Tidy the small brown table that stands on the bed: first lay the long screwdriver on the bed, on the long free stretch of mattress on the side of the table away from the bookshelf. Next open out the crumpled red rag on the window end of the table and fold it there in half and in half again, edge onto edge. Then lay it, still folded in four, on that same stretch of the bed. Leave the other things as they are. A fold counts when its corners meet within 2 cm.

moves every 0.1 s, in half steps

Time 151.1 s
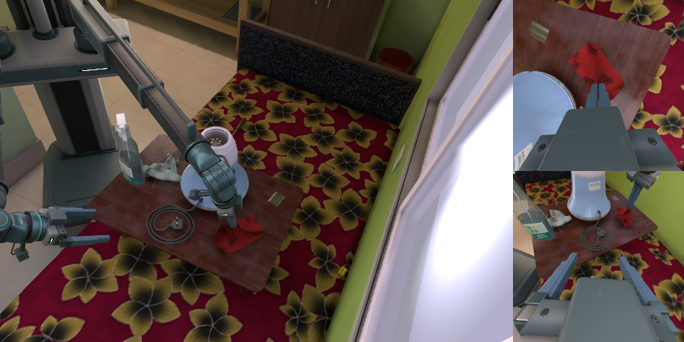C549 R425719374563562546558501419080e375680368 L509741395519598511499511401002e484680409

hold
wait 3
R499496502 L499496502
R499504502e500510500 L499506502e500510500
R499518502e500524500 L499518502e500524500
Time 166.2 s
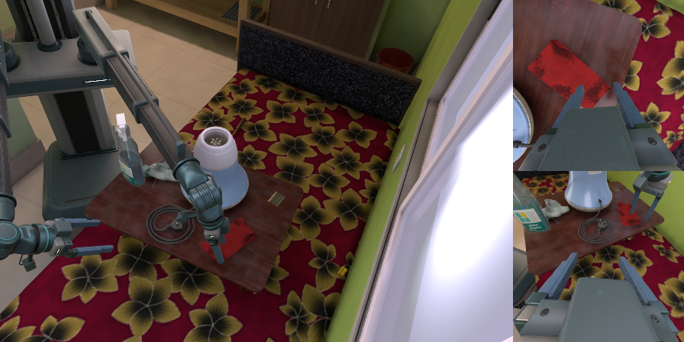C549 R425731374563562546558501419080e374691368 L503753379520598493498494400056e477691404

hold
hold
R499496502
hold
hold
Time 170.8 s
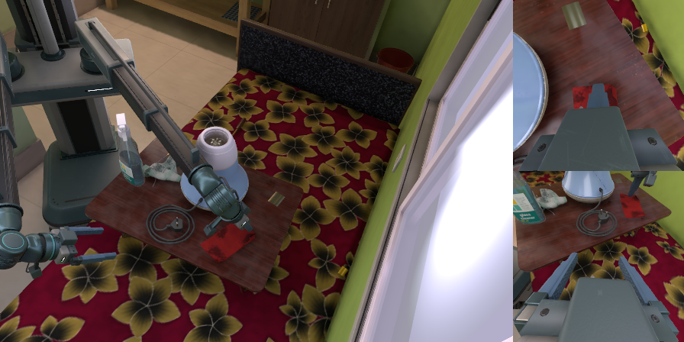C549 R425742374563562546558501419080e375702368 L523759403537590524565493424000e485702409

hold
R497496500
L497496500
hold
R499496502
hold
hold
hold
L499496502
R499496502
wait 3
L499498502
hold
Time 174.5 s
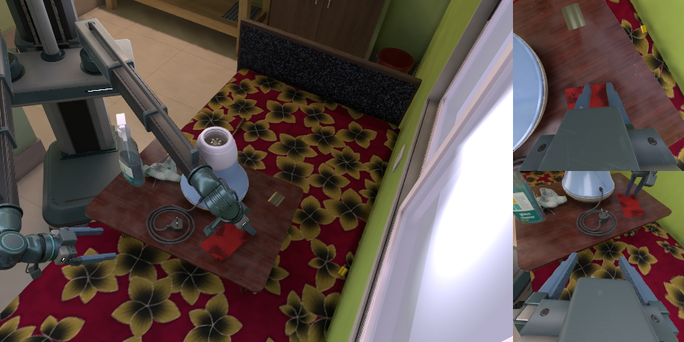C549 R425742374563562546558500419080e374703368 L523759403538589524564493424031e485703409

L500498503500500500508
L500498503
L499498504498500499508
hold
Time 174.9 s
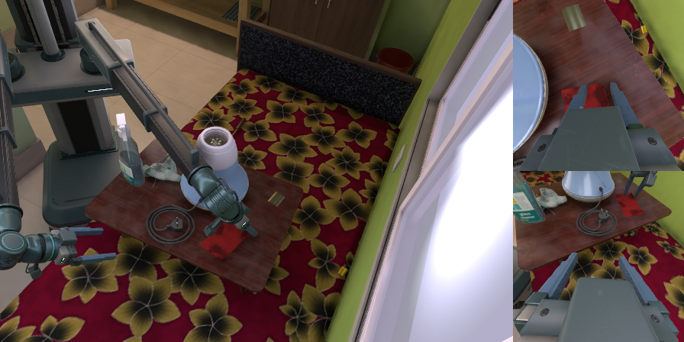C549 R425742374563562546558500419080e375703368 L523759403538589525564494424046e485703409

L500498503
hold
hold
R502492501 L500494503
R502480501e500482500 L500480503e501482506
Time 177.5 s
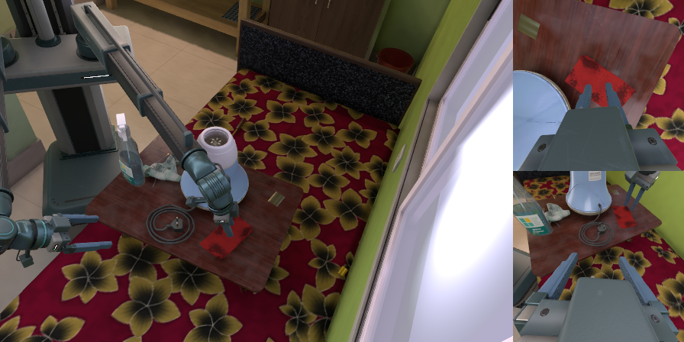C549 R425727374563562546558501419080e375687368 L507749394519598510493512401026e481687409

L457502477501556518500
L457502477497556518500
L458500479497556518500
L460500480496558515500
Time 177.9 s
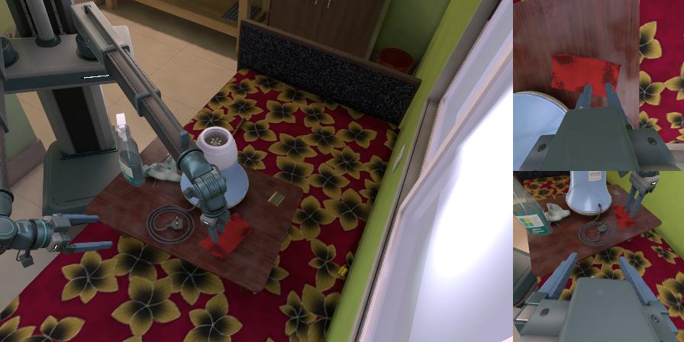C549 R425727374563562546558501419080e375687368 L498750389509600503451507413026e479687409

L462498481495552514500
L469496484494540511500
L480496490495528506500
L490496497498514503500
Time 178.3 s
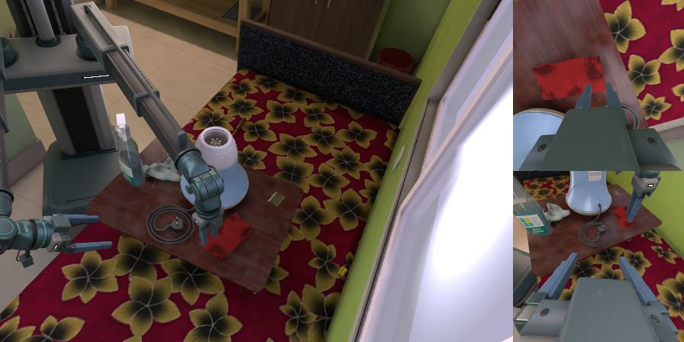C549 R425727374563562546558501419080e375687368 L492750386503600497429500430026e477687409

hold
L499496502
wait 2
L510496487501488496500
L517494478500478493500
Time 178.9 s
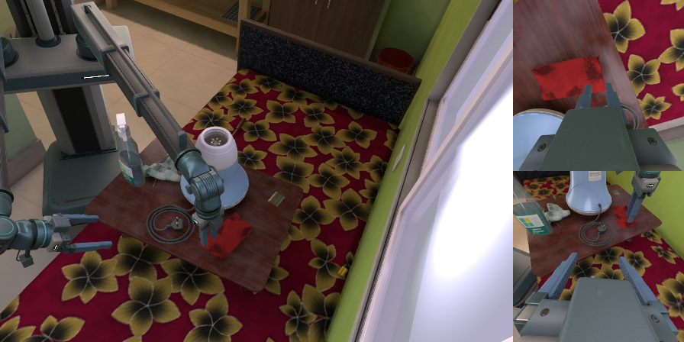C549 R425727374563562546558500419080e375687368 L493750385504600498431501427026e478687407

L512496481501484496500
hold
hold
hold
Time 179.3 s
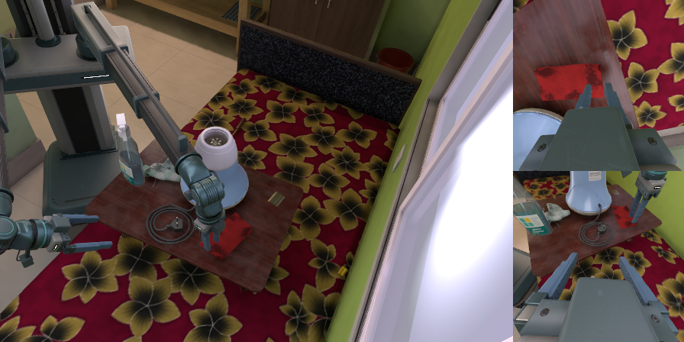C549 R425727374563562546558501419080e375687368 L495750382506600499437502423026e478687405

R499500502 L499500502
R499512502e498518499 L499514502e500518500
R499528502e498534499 L499528502e500534500
R497536500e498540499 L499534502e500540500
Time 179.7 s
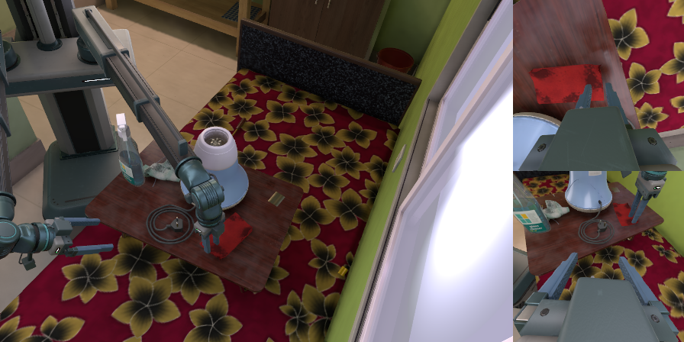C549 R425732374563562546558501419080e375691368 L495755382506600498437502423026e478691405

R499528502e498534499 L499528502e500534500
R499512502e500518497 L499512502e498518499
hold
hold
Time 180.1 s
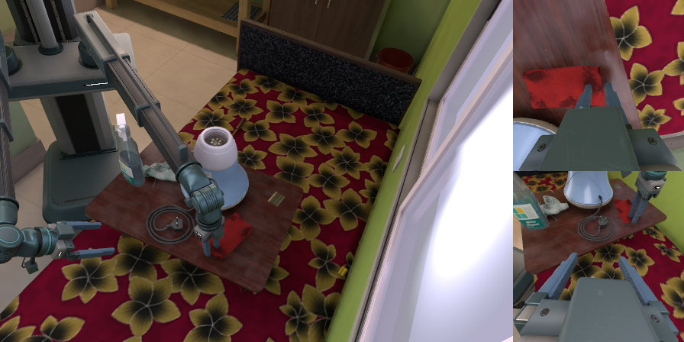C549 R425735374563562546558501419080e375696368 L495759382506600499437502423026e478696405

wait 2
R499496502 L499496502
R499502502e500508497 L499502502e498508499
R499506502e500512497 L499506502e498512499
Re500508497 L500504500e500508497
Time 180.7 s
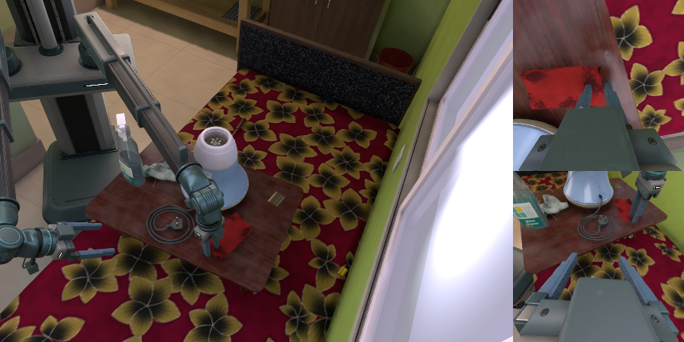C549 R425736374563562546558501419080e375697368 L495760382506600499437502423026e478697405

Le500502497
R500496500
L499496502
hold
L499496502498500499474
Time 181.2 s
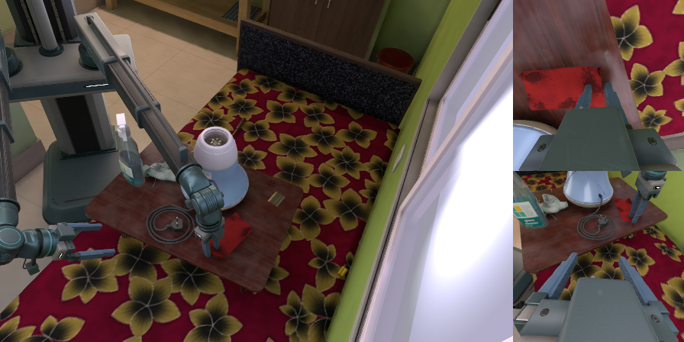C549 R425737374563562546558500419080e375697368 L495760382506600499437503423026e478697405

hold
L499496502500500500500
hold
hold
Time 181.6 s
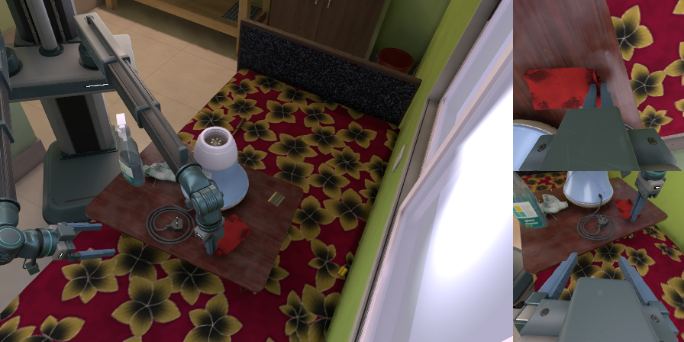C549 R425737374563562546558500419080e375697368 L495760383506600499437503423002e478697405

R497496500
hold
hold
hold
R499492502 L498492499
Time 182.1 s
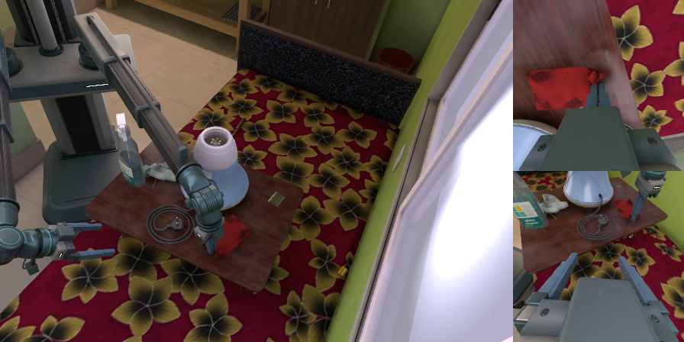C549 R425737374563562546558500419080e375697368 L495760382506600499437503423002e478697405

R499482502e500486500 L498482499e498486499
R499466502e500470500 L499466502e500470500
R499456502e500462500 L498456503e500462500
R499458502e500464500 L499458502e501464498
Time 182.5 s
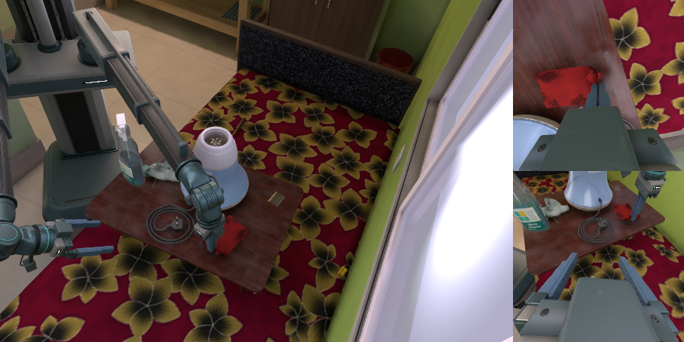C549 R425731374563562546558501419080e374692368 L495755382506600498437503423002e478692405

R499474502e500478500 L499474502e500478497
hold
hold
hold
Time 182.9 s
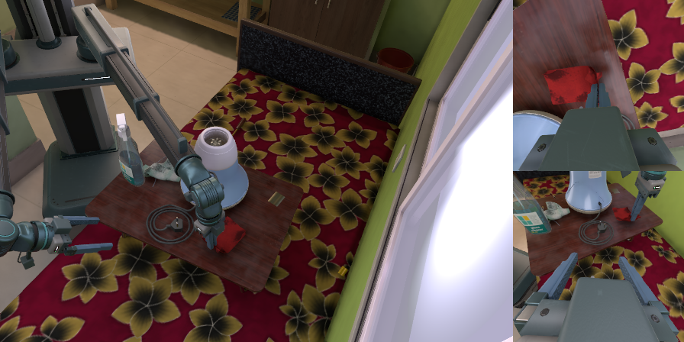C549 R425729374563562546558501419080e375689368 L495752382506600498437503423002e478689405

R499494502
hold
R499488502e500494500 L499488502e500494497
R499474502e500480500 L499474502e500480497
R499460502e498466499 L497460500e500466497
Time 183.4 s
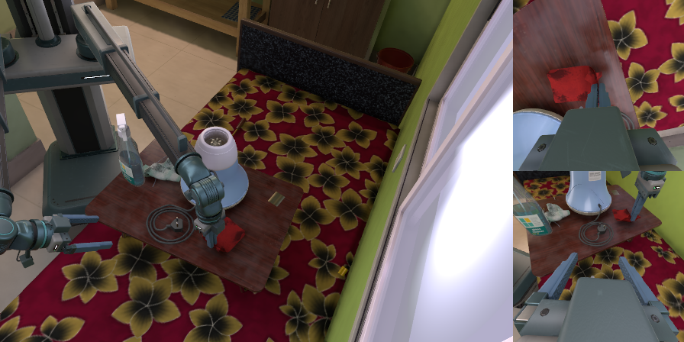C549 R425726374563562546558501419080e375687368 L495749382506600498437503423002e478687405

R499456502e498462499 L497456500e500462497
R497464500e498470499 L499464502e501470498
R497480500e498484499 L500480500e501484498
L500492500
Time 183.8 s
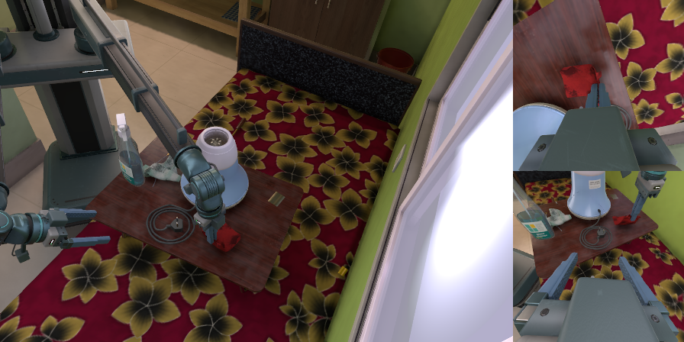C549 R425721374563562546558501419080e374681368 L495744382506600498437503423002e478681405

R499496502
hold
hold
L510494517503500500500
L522494534508498499500
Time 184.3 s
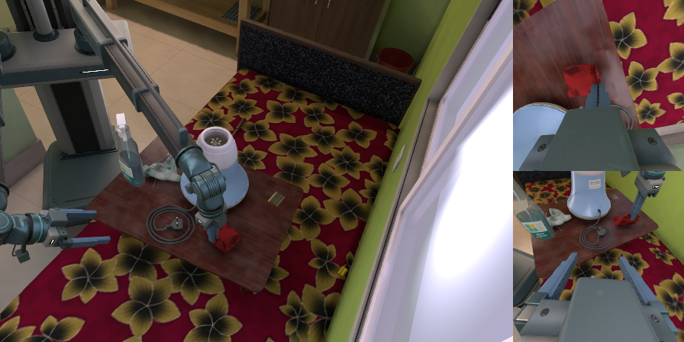C549 R425721374563562546558501419080e374681368 L497744385506600500437504423002e479681405

L529494542508498499500
L527494541508498499500
L527492541511498498500
L525492537510498497500
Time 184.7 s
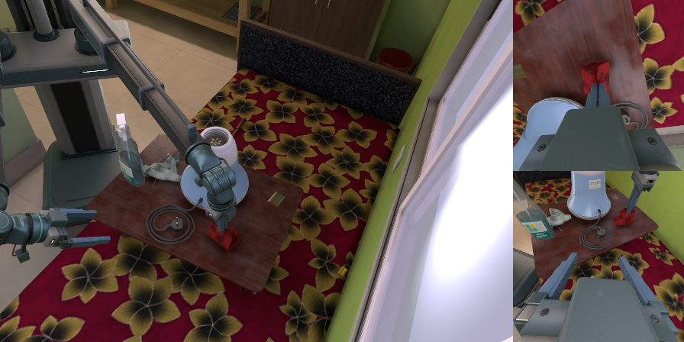C549 R425721374563562546558501419080e374681368 L503744393507599508438510422002e484681409

L516494522
L506494509503500500500
L499494502
hold
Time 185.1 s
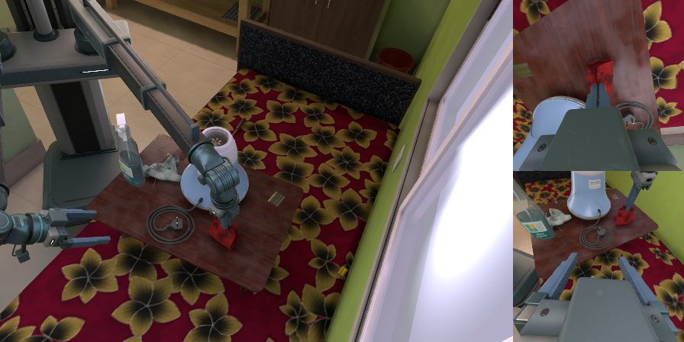C549 R425721374563562546558501419080e374681368 L504744395507599510438512422002e486681410

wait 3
R499496502
R499504502e500508500 L499504502e500508500
R499516502e500522500 L499516502e500522500
R499524502e498528499 L499524502e500528500
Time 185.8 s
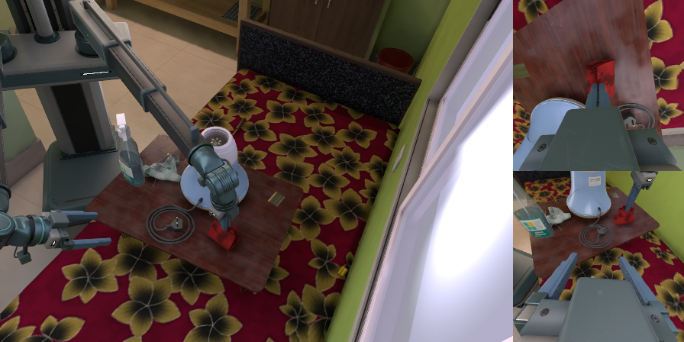C549 R425724374563562546558501419080e375683368 L504747395507599509438512422002e485683410

R499516502e498522499 L499518502e500522500
R499504502
hold
hold
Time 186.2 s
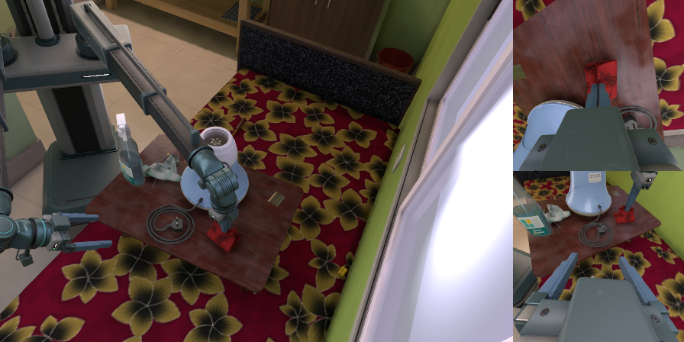C549 R425726374563562546558501419080e375686368 L504749395507599509438512422002e485686410

R497494500
hold
hold
R499502502e500506500 L497502500e501506498
R499512502e500516500 L497512500e501516498
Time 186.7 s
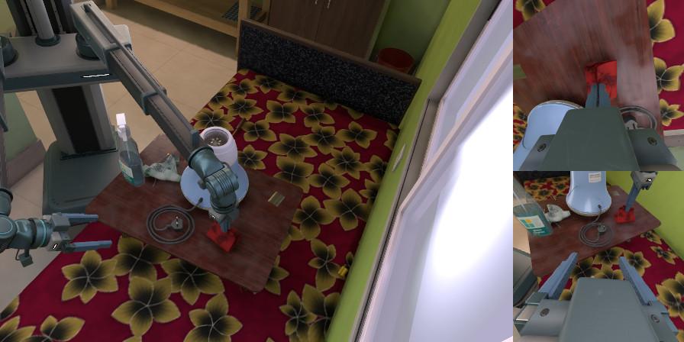C549 R425726374563562546558500419080e374687368 L504749395507599509438512422002e485687410

R499516502e500520500 L500516500e501520498
Re500512500 L500508500e501512498
R499498502 L499498502e500504500
hold
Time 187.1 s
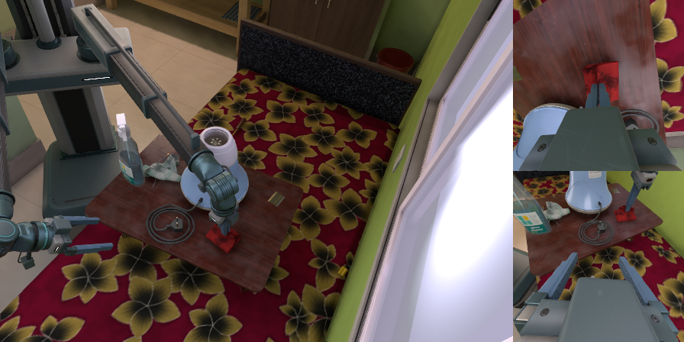C549 R425729374563562546558501419080e375689368 L504752395507599509438512422002e486689410

hold
L508492513502500497500
L515492524506500495500
L511492518505500496500
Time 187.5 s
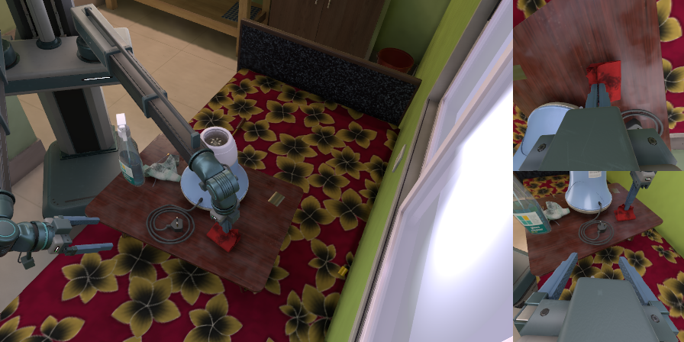C549 R425729374563562546558501419080e375689368 L506752397509599512438515423002e486689411

hold
hold
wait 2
L499496502
R499504502e498510499 L499504502e500510497
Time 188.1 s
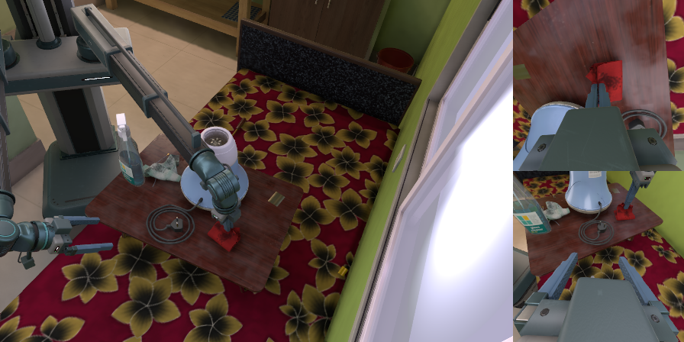C549 R425729374563562546558501419080e375689368 L506752398509599513438516423002e486689411

R499518502e498524499 L499518502e500524497
R497526500e498530499 L500526500e500530497
R497518500e498524499 L500518500e500524497
L499504502
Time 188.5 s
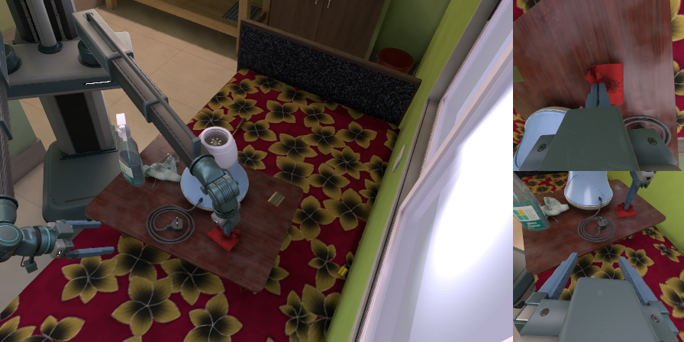C549 R425734373563562546558501419080e374695368 L507757398509599513438516423002e486695411

hold
hold
hold
L495496496498496499500
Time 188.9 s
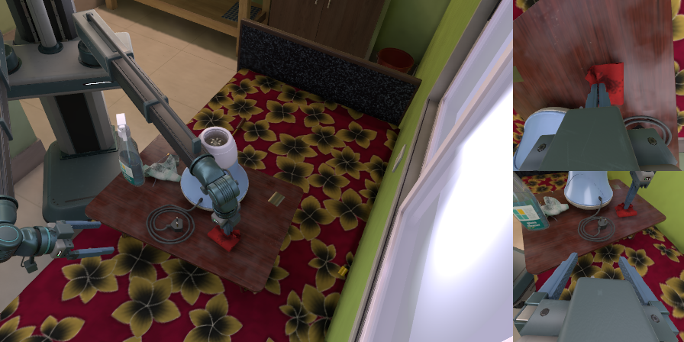C549 R425734374563562546558501419080e374695368 L507757398509599512439516423002e486695411

L490496493500492497500
L489494492500492497500
L492496491498492499500
L495496496498494499500
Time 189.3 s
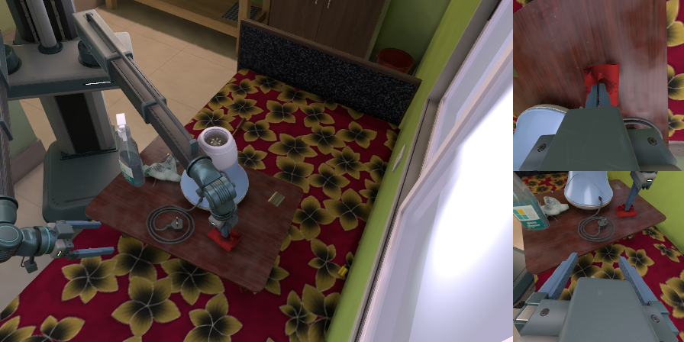C549 R425734374563562546558501419080e374695368 L505757396510599512444516419002e485695409

hold
hold
hold
L500496500500500500524
hold
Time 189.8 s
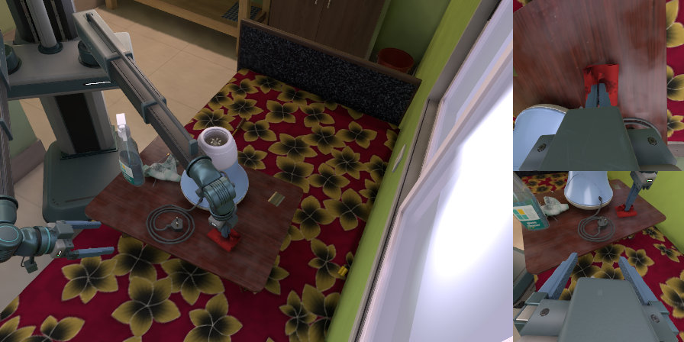C549 R425734374563562546558501419080e374695368 L505757396510599512444516419003e484695409

hold
hold
hold
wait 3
R499490502 L499490502
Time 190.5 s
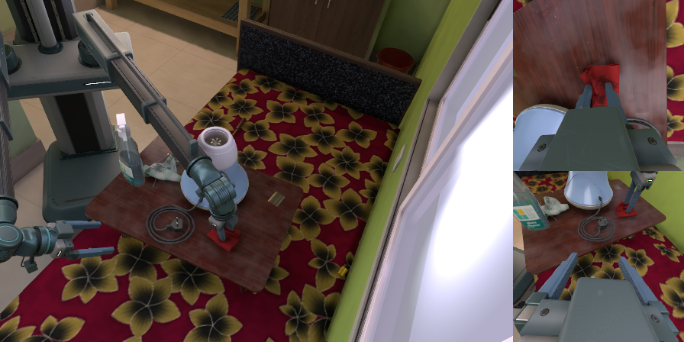C549 R425734374563562546558501419080e374695368 L505757396510599512444516419026e485695409

R499478502e500484500 L499478502e498484499
R499462502e500468500 L499462502e498468499
R499456502e500462500 L497456500e498462499
R499462502e500468500 L497462500e498468499
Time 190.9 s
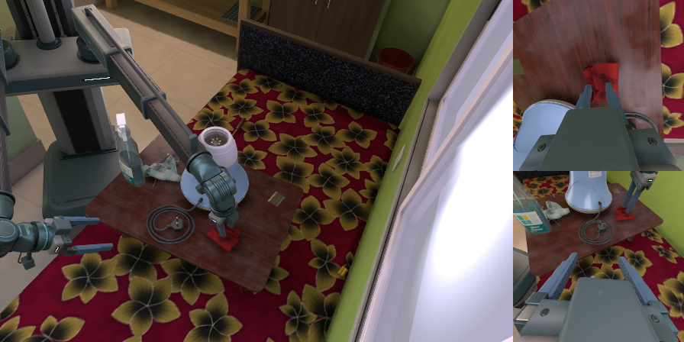C549 R425728374563562546558501419080e375689368 L505751396510599512444516419026e484689409

R499478502e500482500 L499478502e500482500
hold
L499496502
hold
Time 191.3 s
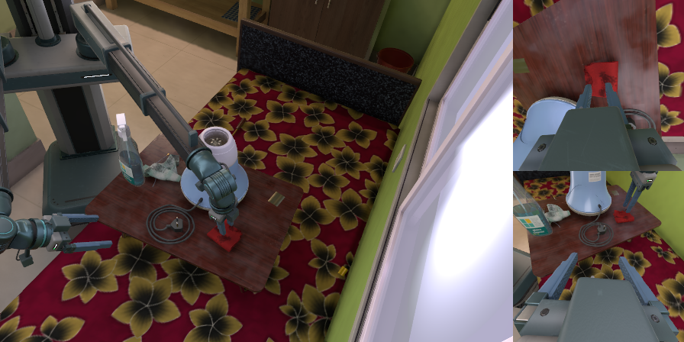C549 R425726374563562546558501419080e375687368 L505749396510599512444516419026e484687409

hold
L503496490493504500474
L508496476486508499500
L512496471484510501500
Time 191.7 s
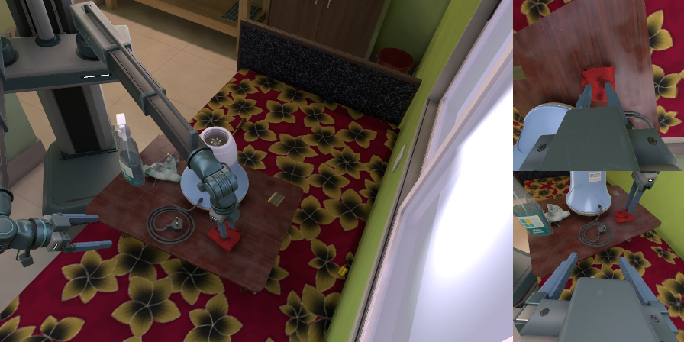C549 R425726374563562546558501419080e375687368 L506749392511599505441511420026e485687410

L511496473486510499500
L505494484491506498500
L499494494496502499500
hold
